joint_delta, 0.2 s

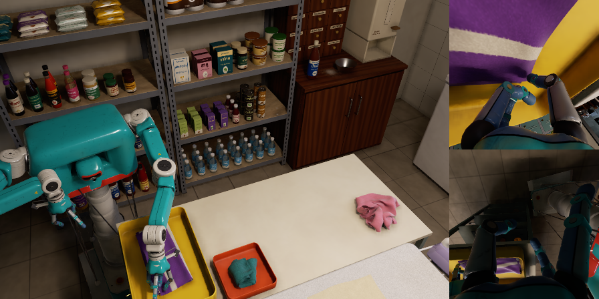R joints 88 57 -65 135 102 -91 -25, 303 -157 154, 0 0 -100, -53 85 0, 36, tips 0 -25 123, 92 0 112, 0 24 123, -96 0 109. L joints 82 15 -67 36 -107 59 98, 693 63 31, 41 -19 -89, 49 87 4, 17, tips 0 15 123, -14 0 99, 0 -15 124, -96 0 108. Torso joints 396. Base. Camera 1453 -70 1307, -67 37 -64, 50 87 -2

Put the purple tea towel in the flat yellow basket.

R500500500500500500500501t500500500i503500497m500501500r500500501 L515502508495518538496499t500500500i500500500m500500500r500500500 B500500500
